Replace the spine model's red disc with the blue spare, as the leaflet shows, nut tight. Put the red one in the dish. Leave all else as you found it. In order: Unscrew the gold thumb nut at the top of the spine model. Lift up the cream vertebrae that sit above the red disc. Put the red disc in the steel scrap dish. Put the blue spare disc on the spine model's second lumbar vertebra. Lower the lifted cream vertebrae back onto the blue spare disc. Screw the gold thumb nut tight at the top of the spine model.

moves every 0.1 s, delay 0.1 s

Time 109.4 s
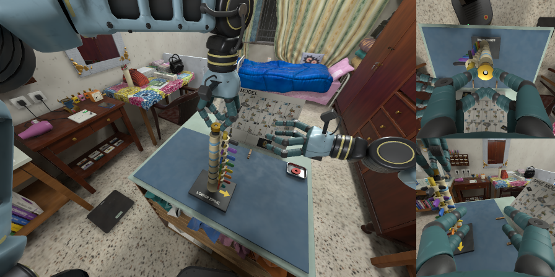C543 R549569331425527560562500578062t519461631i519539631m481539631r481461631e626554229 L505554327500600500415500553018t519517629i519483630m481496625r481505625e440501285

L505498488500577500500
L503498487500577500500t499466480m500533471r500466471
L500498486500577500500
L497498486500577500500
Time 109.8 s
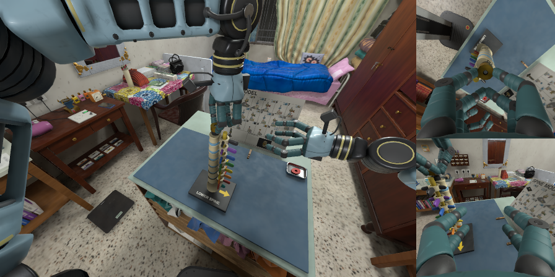C543 R549569331425527560562500578062t519461631i519539631m481539631r481461631e626554230 L507554324500600499488501599018t519517629i519482630m481496625r481505625e439505289

L494498487500577500500t500467480i500548460
L492498488500577500500i500548461r500467471e489512509
L490497490500577499500e488512508
L488497492500577499500t500467481m500533472r500467472
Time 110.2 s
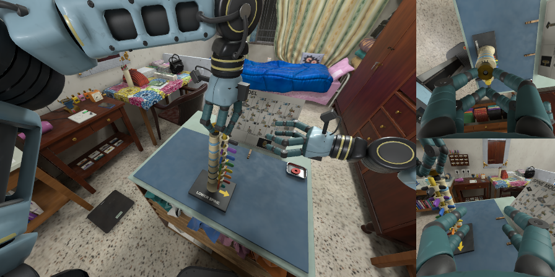C543 R549569331425527560562500578062t519461631i519539631m481539631r481461631e625554230 L506554320500600499569500572019t519517629i519482630m481496626r481505626e435509293

L487498495501577499500
L487498498501577500500
L487498501501577500500i501547462
L487498503501577500500e493515509
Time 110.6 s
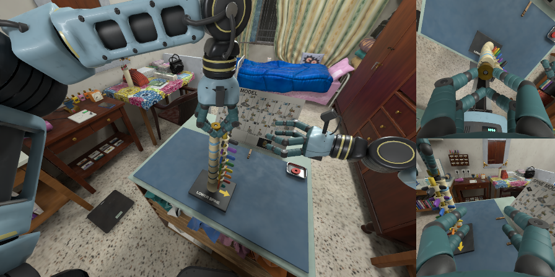C543 R549569331425527560562500578062t519461631i519539631m481539631r481461631e626554230 L502554319500600499600500492019t519517629i519482630m481496626r481505626e431514296

L489498506500578499500t499468482i501547463m500532473r500468474e494514508
L490498508500578499500e496513507
L493498510500577499500e499507504
L495498510501577499500i501546464m500531474r500469474e501505503
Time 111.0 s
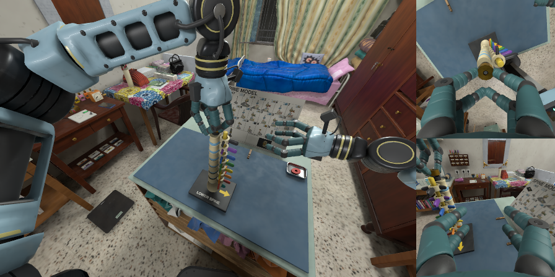C543 R549569331425527560562500578062t519461631i519539631m481539631r481461631e626554230 L499554321500600499556499417019t518517629i519483630m481496626r481505626e428519299

L498498511501577499500e503499500
L500497511501577499500t501475488i501538476m500525482r500475482e506501502
L503497510501577500500t500491497i500514494m500509495r500491495e509504504
L505497509500573500500t500501500i500499500m500499500r500501500e511508506
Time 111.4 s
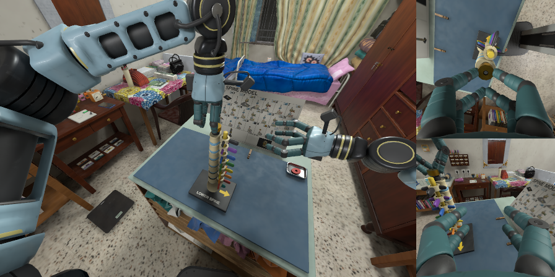C543 R549569331425527560562500578062t519461631i519539631m481539631r481461631e626554230 L498554325500600499472500404019t518518630i519483630m481495626r481505626e429520300

L504498506500553500500t499503500i500497500m500497500r500503500
L502498502500529499500t500505500i500495500m500496500r500505500
Lt500512500i500488500m500483503r500517503
L499500499t501513500m500481504r500519504
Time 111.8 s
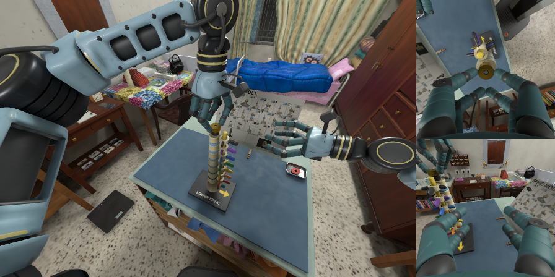C543 R549569331425527560562500578062t519461631i519539631m481539631r481461631e625554230 L499554327500600500424500435028t518522630i519479630m481492626r481509626e431523301

Lt501506501i500493501m500482504r500517504
Lm500489502r500511502
Lm500494501r500506501
Lm500496501
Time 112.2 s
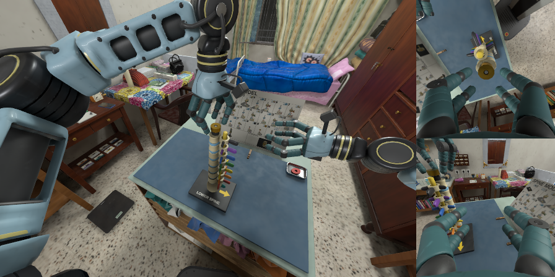C543 R549569331425527560562500578062t519461631i519539631m481539631r481461631e626554230 L500554327501600500424500435045t519531631i519470631m481473630r481527630e431523301

L498500498
hold
L498501499m500499500
hold
hold
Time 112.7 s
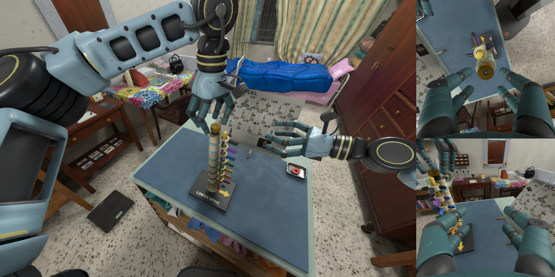C543 R549569331425527560562500578062t519461631i519539631m481539631r481461631e626554230 L500554327501600500424500435044t519530631i519470631m481470631r481529631e431523301

hold
L496498495500476500500
L494497492500452500500
L493497489500432500500
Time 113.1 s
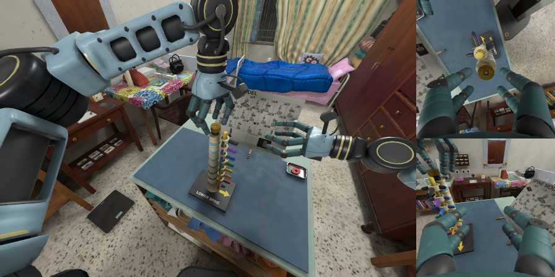C543 R549569331425527560562500578062t519461631i519539631m481539631r481461631e626554230 L499554327501600500427500432044t519530631i519470631m481470631r481529631e431523301

L494497488500426500500e493486491
L497498487499424500500e495484489
L500498487499424500500e498483489
L503499488499424500500e500483489
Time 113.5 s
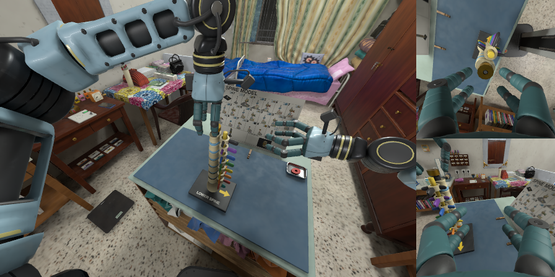C543 R549569331425527560562500578062t519461631i519539631m481539631r481461631e626554230 L498553323500600500498500400044t519530631i519470631m481470631r481529631e428519299

L505499489500424500500
L506499490500424500500
L508499492500424500500
L509500494500424500500e511483488
